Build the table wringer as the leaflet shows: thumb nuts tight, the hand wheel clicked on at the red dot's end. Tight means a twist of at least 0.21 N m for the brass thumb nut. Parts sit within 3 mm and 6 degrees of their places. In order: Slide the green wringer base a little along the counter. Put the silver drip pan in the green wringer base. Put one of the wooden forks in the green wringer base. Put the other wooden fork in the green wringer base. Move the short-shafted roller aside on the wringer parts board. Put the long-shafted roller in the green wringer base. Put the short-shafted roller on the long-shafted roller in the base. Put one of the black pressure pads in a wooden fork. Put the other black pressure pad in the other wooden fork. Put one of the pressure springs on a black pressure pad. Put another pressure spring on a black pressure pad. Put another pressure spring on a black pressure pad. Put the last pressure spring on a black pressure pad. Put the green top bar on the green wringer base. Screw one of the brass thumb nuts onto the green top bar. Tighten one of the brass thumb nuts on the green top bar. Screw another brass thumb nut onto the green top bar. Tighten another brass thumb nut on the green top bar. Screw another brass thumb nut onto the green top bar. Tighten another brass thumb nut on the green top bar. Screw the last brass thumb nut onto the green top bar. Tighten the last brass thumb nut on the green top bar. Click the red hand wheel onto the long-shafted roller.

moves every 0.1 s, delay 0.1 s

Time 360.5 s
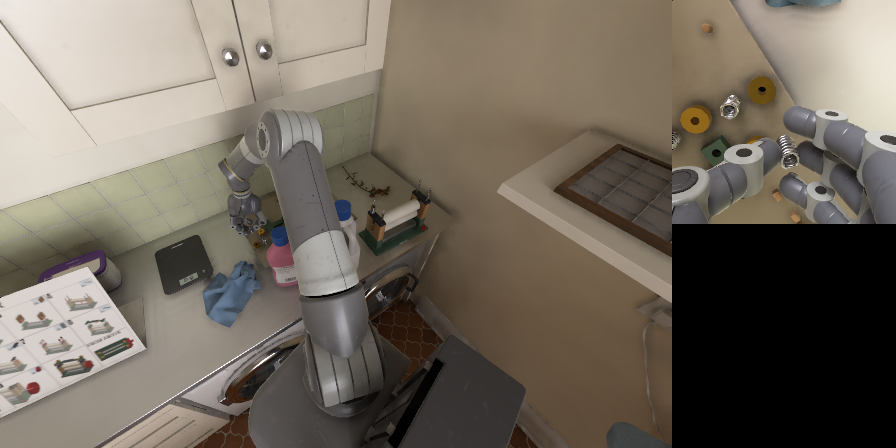C550 R423697412492600500400492499011t500484676i530509676m500519679r470509676e484566355 E451549

R505496500500504501500t500500499i500503501m500494498r500503501
R514491501500511501500t500501500e512490496
R525484503500519501500m500494498
R534477504499526502500t500505499i500499500m500493498r500499500
R540473504499531503500t500506498
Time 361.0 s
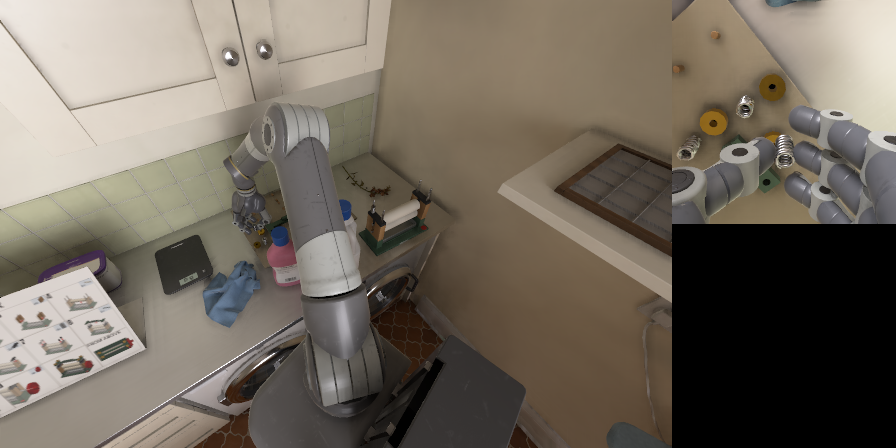C550 R431691413491600501403491521012t500481676i530512678m500517678r470512678e490558351 E451549

R543473505500533503500m500494498
R543473504500533502500t500504499m500494498
R543473503500533502500t500502499i500501500m500495498r500501500
R543474504500532501500
R543474503500531501500t500501499
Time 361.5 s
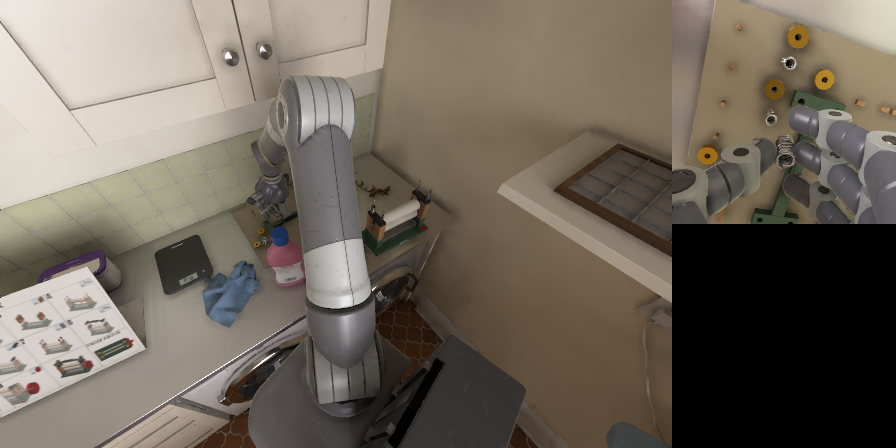C550 R454676415489599509434486574012t500482676i530511677m500517679r470511677e499544338 E451549

R542474503500530501500m500496499
R542474503500528500500t500503499m500495499
R543474502500527500500t500506499i500499500r500499500
R543474502500526500500t500507498m500493498r500498500
R544474501500525500500
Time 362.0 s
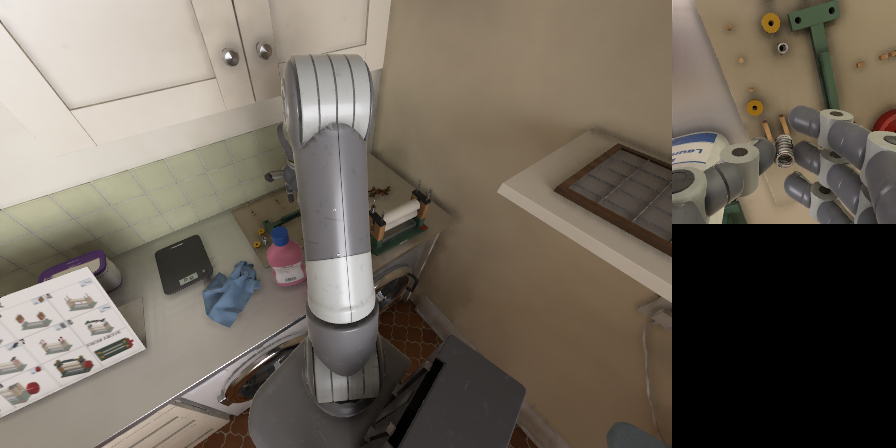C550 R478662417493599515484484598012t500482676i530512677m500517679r470512677e503535325 E451549

R544475500500524500500t500504499m500494498r500499500
R545477498499524499500t500503499r500501500
R546479496498524499500t500502499i500501500
R547482494498523500500t500501499m500495498
R547485492498522500500r500501500
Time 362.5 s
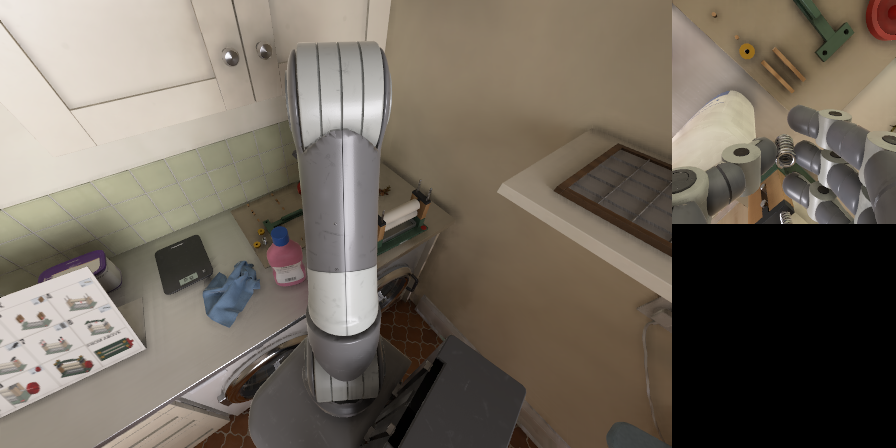C550 R503649415500599515531486594012t500482676i530512677m500517679r470511678e506531317 E451549

R547489490498522499500
R547493488497522499500
R547498485497521500500t500504499m500495498
R548502483497520501500t500505499i500499500m500494498r500499500
R544507483497518501500t500506498
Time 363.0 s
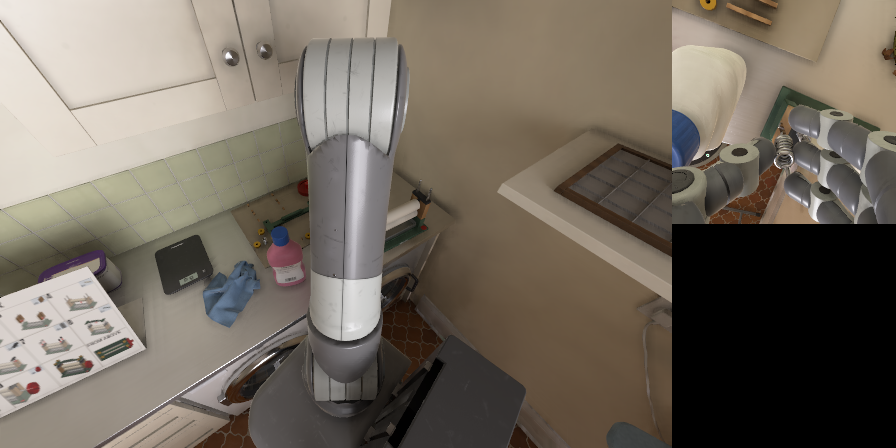C550 R530645408505599510567490574012t500482676i530512677m500517679r470512678e510530315 E451549

R538513484498516500500e511502504
R527518488498512500500t500504499m500495498
R513520493t500502499i500501500r500501500
R503515498
R500507500500500499500
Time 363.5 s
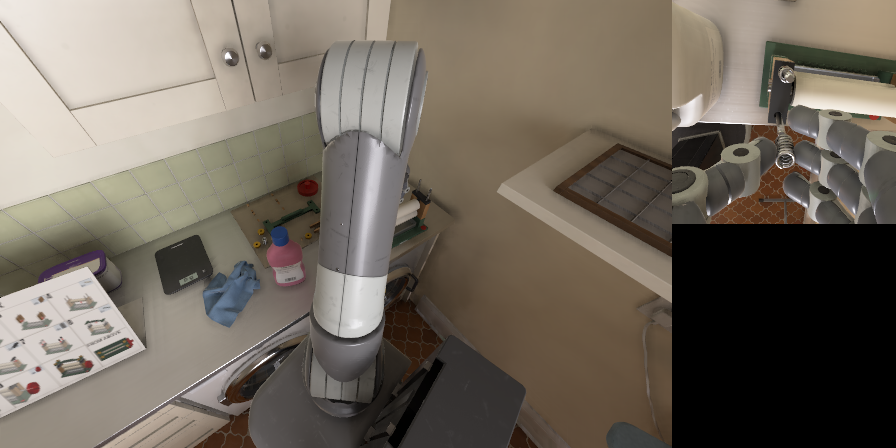C550 R544653402505600505581493559012t500482676i530512677m500517679r470511678e514531318 E451549

Rt500502500m500496499
Rt500504499m500495498
Rt500505499i500499500m500494498r500499500
Rt500504499
R499502499t500503499m500495499
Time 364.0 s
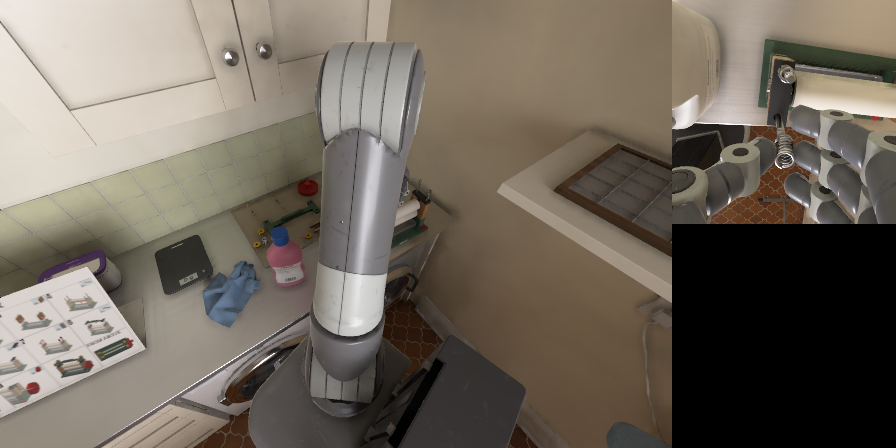C550 R544654402506600505581492558012t500482676i530512677m500517679r470512678e514531318 E451549

R500503499t500502499i500501500r500501500
R500502500
R500502500m500495498
R500503500t500502499
R500503500m500496498
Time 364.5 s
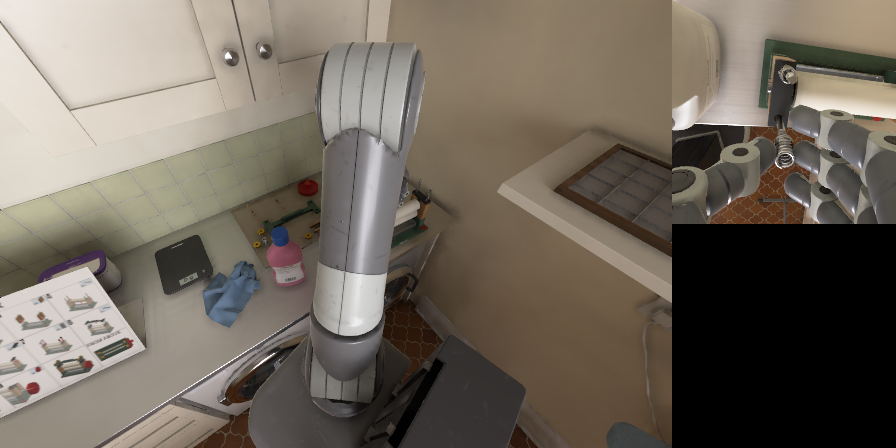C550 R544656402506600505581492558012t500482676i530512678m500517679r470512678e514532319 E451549

R500503500
R500503500t500503499
Rt500504499i500499500m500495499r500499500
Rt500505499
hold
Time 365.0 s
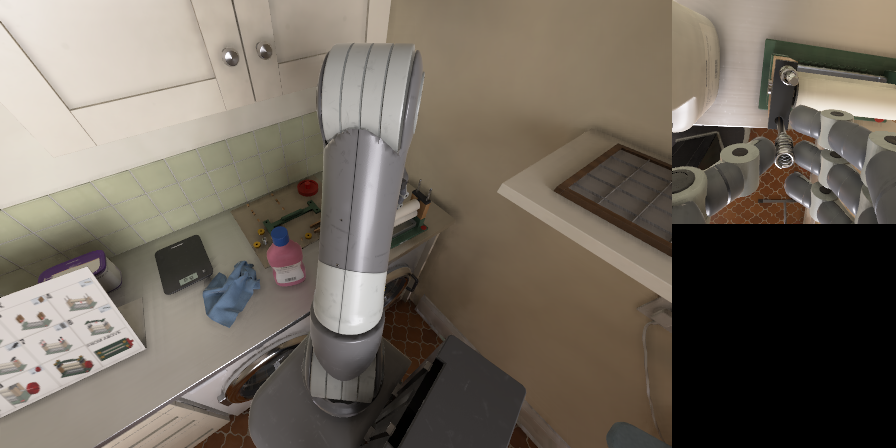C550 R544657402506600505581492558012t500482676i530512678m500517679r470512678e514532320 E451549

Rt500503499
R500501500t500502499
R500505500t500501499i500501500m500495498r500501500
R500507500
R500506500
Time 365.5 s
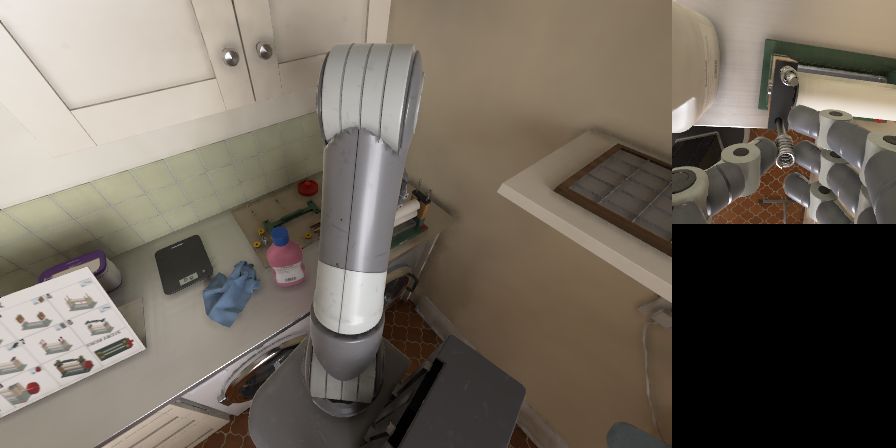C550 R544658402506600505581492558012t500482676i530512677m500517679r470512678e514532321 E451549

R500505500
R500504500t500503499
R500504500t500504499i500499500m500495498r500499500
R500504499t500505499
hold
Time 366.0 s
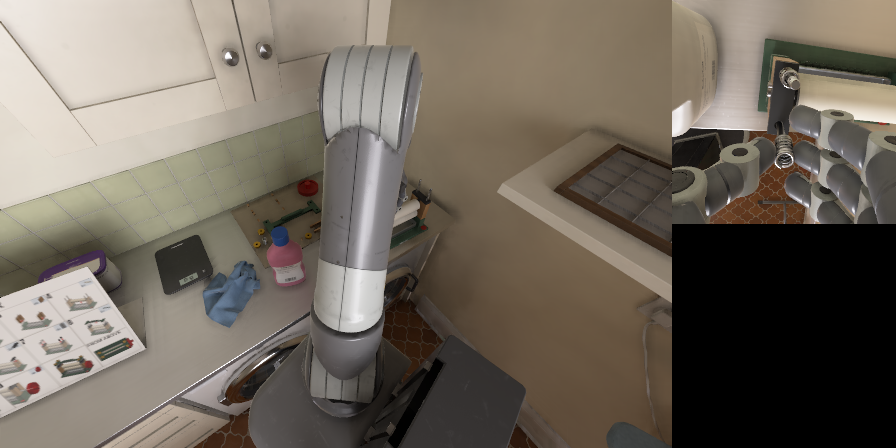C550 R544661402506600505581492558012t500482676i530512678m500517679r470512678e514533322 E451549

R500501500t500504499
Rt500502499
R499500500i500501500r500501500
Rm500495498
Rt500502499
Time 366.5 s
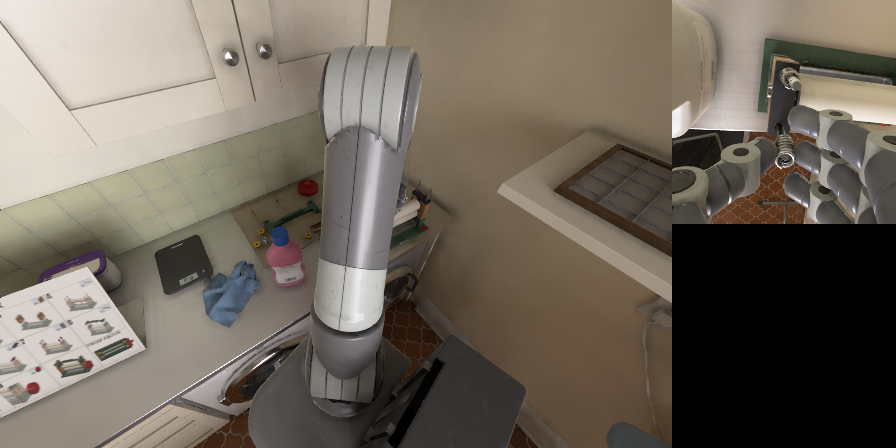C550 R544662402506600505581492558012t500482676i530512678m500517679r470512678e514533322 E451549

R500501500m500496499
R500510500
R500520500t500503499m500495499
R500523500i500499500m500494498r500499500
R500519499
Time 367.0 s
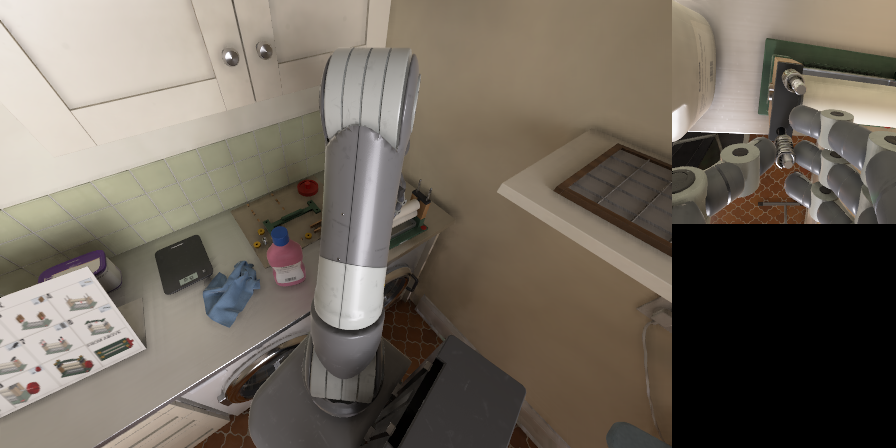C550 R544667402506600505581493558012t500482676i530513678m500517679r470512678e515535326 E451549

R500510499m500495498
hold
Rm500496499r500501500
Rt500502499i500501500
Rt500501500m500497499
Ri500501500m500499500r500499500
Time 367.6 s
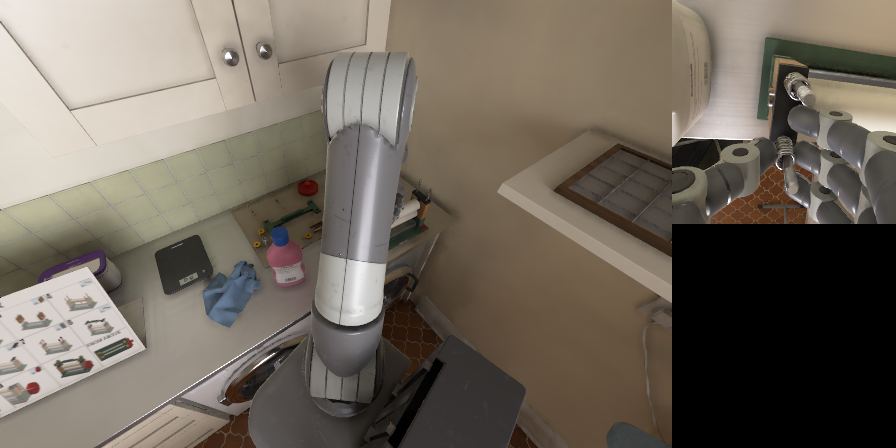C550 R544671402506600505581492558013t500482676i530513678m500518679r470512678e515536327 E451549

Rt500499500m500501500r500501500
Rt500498500i500502500m500502500r500502500
Rt500496500i500503500m500503500r500504500
Rt500495500i500505500m500504500r500505500
Rt500494499i500509500m500506499r500510500
R500500500i500508500m500504499
Rt500497500
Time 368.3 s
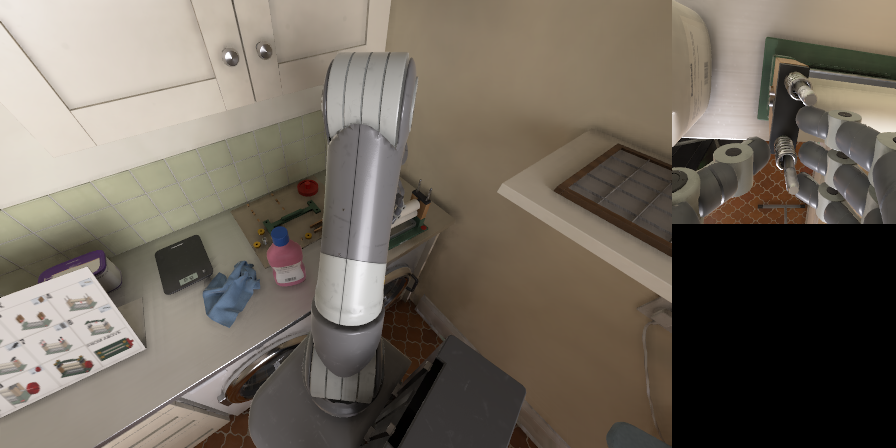C550 R544671402506600505581492558025t500475676i530521677m500524678r470521678e515536327 E451549

Ri500503501
R500498500
R500488500
R500476500
R498465500
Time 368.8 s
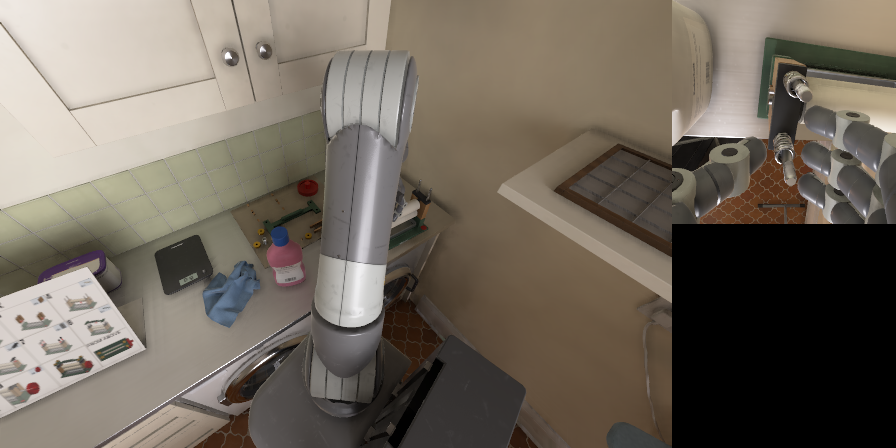C550 R544666402506600505581492558027t500474676i530524678m500524678r470524678e514534324 E451549

R494460502500499500500
R482465510500493501500
R467473517500487502500
R458481520501483503500
R454487520502481504500
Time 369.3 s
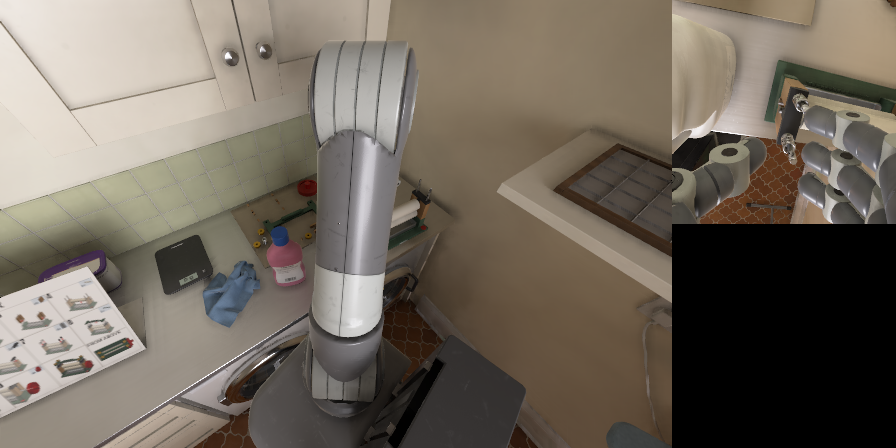C550 R531649408502600507570493571027t500474676i530524678m500524678r470524678e511531317 E451549

R453493518502481504500
R452498516501480503500
R451505514501479504500
R451511511502479504500
R452516508502480504500e499506513
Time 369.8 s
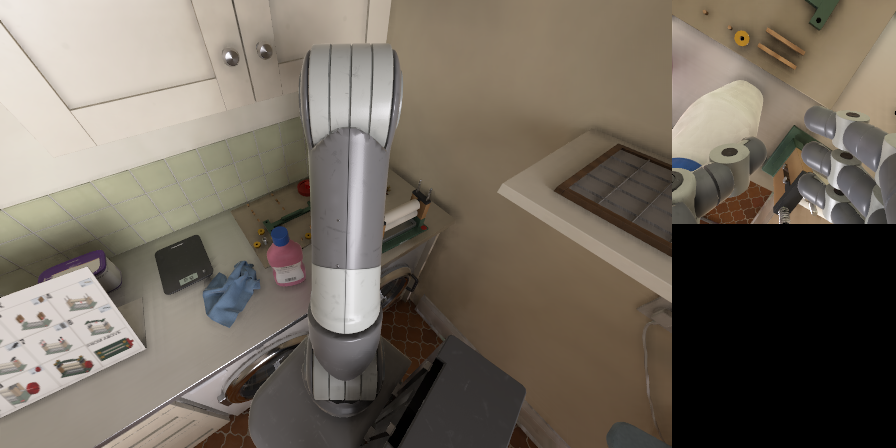C550 R504649416492599509537495593028t500474676i530524678m500524678r470524678e508533322 E451549

R453520506501480504500
R456525505501480504500
R456529502502480504500
R458531500502481504500
R459532499501481503500
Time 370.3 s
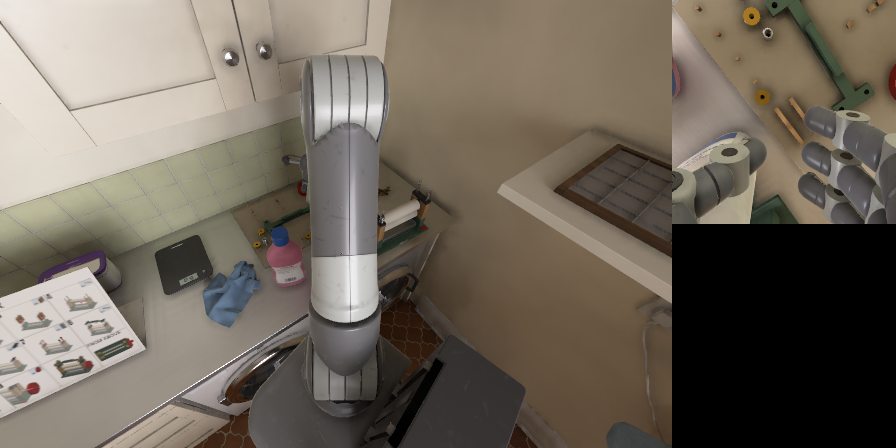C550 R479664418483598506500494600028t500474676i530524678m500524678r470524678e506539333 E451549

R461533499501481503500
R462534499501482504500
R463535498500483504500
R464535497500483503500
R468536498500485503500
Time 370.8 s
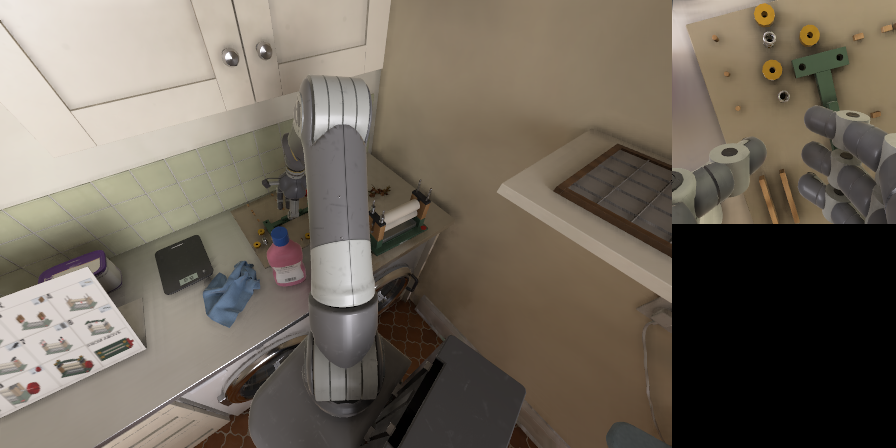C550 R458683417477597498465493594028t500474676i530524678m500524678r470524678e503551347 E451549

R474535498500488503500
R486529499
R495522500501498501500
R499511499
R500503499
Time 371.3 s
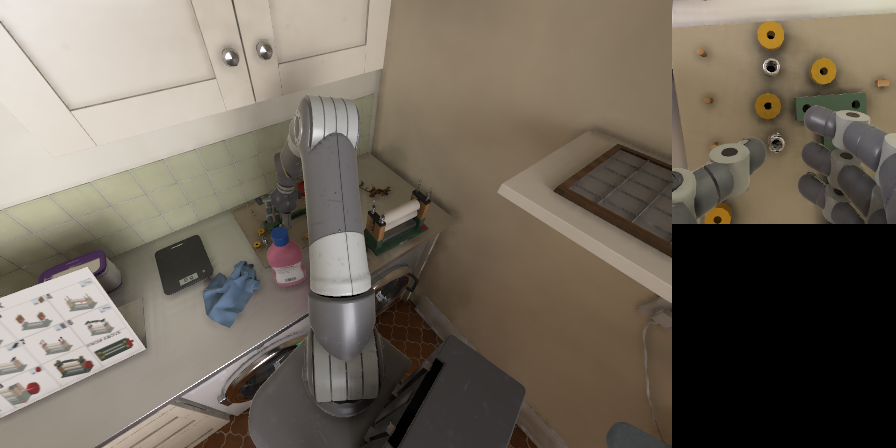C550 R450697416475597495455493589028t500474676i530524678m500524678r470524678e501560355 E451549

hold
hold
R503509499
R505519499
R504522499
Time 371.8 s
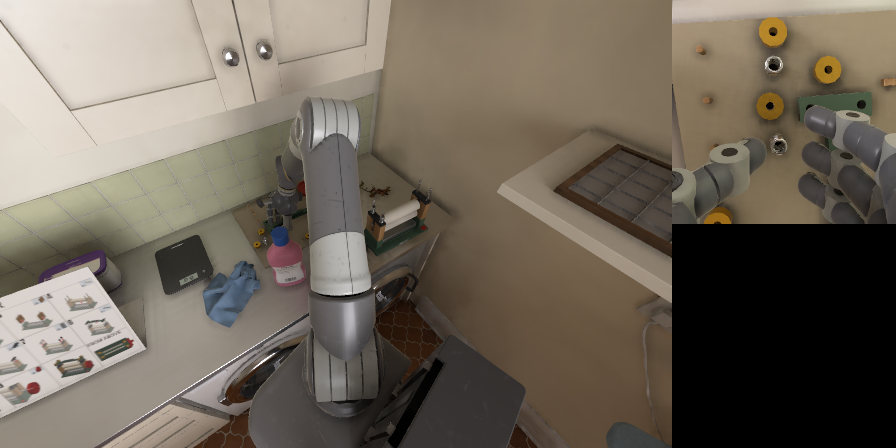C550 R451701416475597496455492589028t500474676i530524678m500524678r470524678e501562356 E451549

R501519499
R500512499
R500507500
R500504501
R500503500
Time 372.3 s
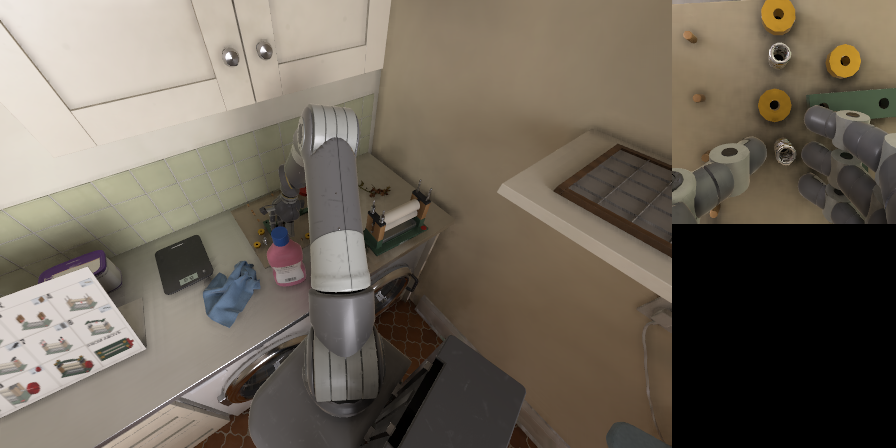C550 R451707416474597496455492589028t500474676i530524678m500524678r470524678e501566359 E451549

hold
hold
hold
Rt500505500i500494500m500495500r500493501
R500500499r500491501
Rt500505500i500494500m500495500r500495500
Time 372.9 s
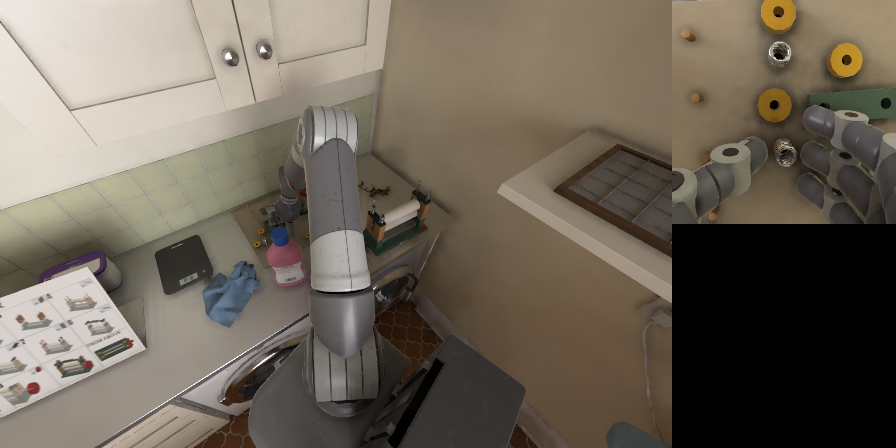C550 R451708416474597496455492589021t500477676i530520679m500521678r470519679e501566359 E451549

Rt500505500i500494500m500495500r500496500
Rt500505500m500495500
Rt500504499i500497499m500498499r500497499
Rt500511495i500494497m500494497r500492497
Rt500517492i500491496m500490496r500489496
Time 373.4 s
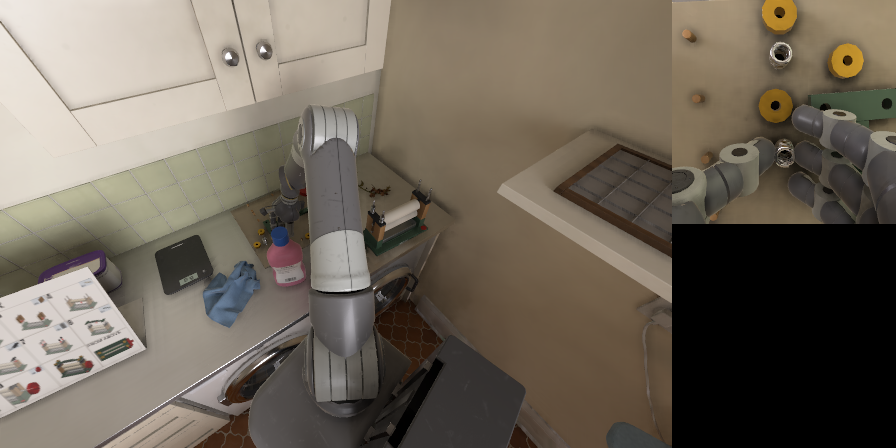C550 R451708416474597496455492589012t500483675i530513677m500518678r470513677e501566359 E451549

R500498500t500514493i500493497r500492497
R500496500t500512495i500495499m500487496r500495499
R500492500t500510497m500485495
R500487500t500508497i500499500
R500481500t500507498m500487496
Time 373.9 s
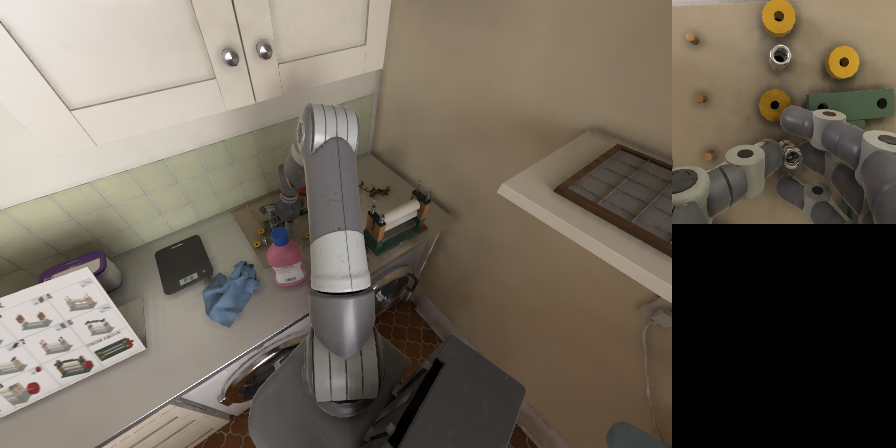C550 R451704416474597496455492589010t500487674i530506675m500520679r470505675e501564357 E451549

R500476500t500504499i500502501m500489497r500502501
R500479500t500502500i500503501m500490497r500503501
R500490499t500501500i500504502m500491497r500504502
Rt500500501i500504502m500492498r500504502
Rt500499500m500493498
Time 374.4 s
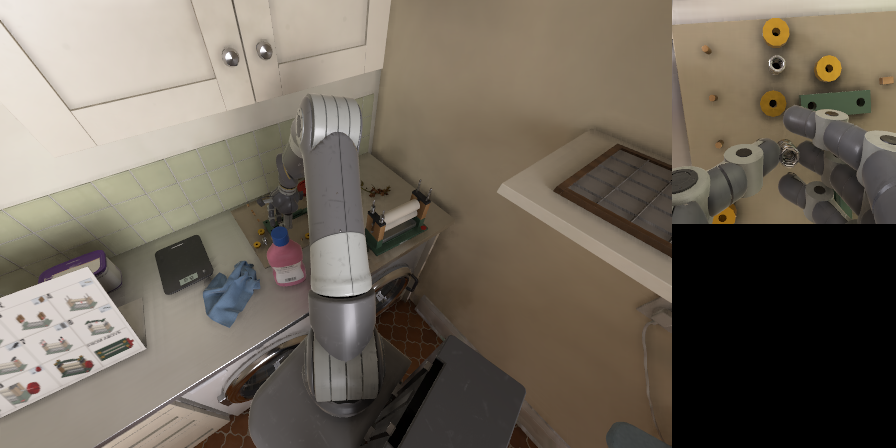C550 R451696416474597496455492589012t500484675i530509677m500519679r470508677e501559354 E451549

Ri500503501m500494498r500502501
R505497502m500496499r500502501
R515493507499502500500t500501500
R527489512499504500500t500501500i500501500
R537485515499505500500r500501500e520495496
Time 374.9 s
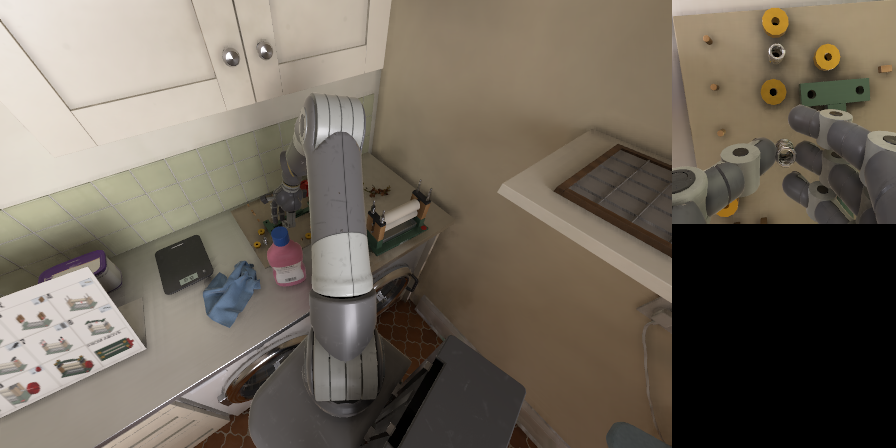C550 R458694418475597496458493590013t500482676i530512678m500518679r470511678e505558354 E451549

R543482517499506499500i500501500m500497499e522495496
R545481518499507499500
R545482518500507500500
R545483517500507500500
R546483516499507500500
